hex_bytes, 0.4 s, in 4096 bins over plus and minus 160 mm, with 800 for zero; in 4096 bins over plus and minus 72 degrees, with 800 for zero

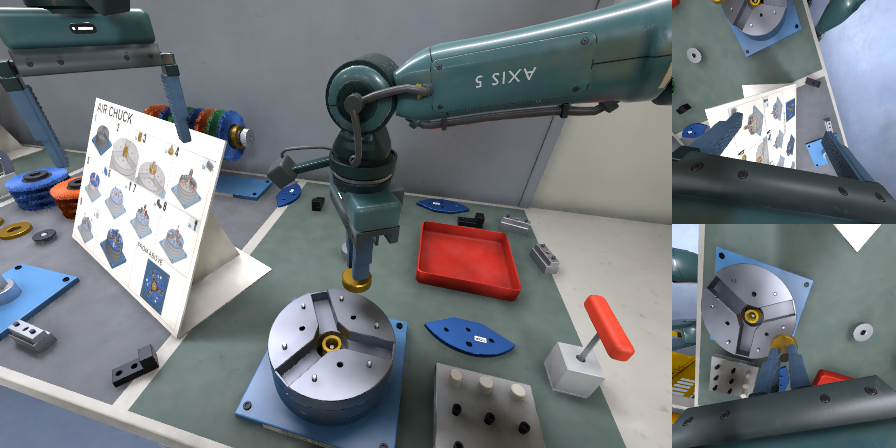R 28 269 299, 0 100 0, -25 0 97, 13. L -233 117 332, 0 100 0, -79 0 -61, 110. Base. Head 0 34. Camera 406, 0 57 82, 100 0 0

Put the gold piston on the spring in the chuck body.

A015E08C8800800800FF4800800800800800800000800800800800800
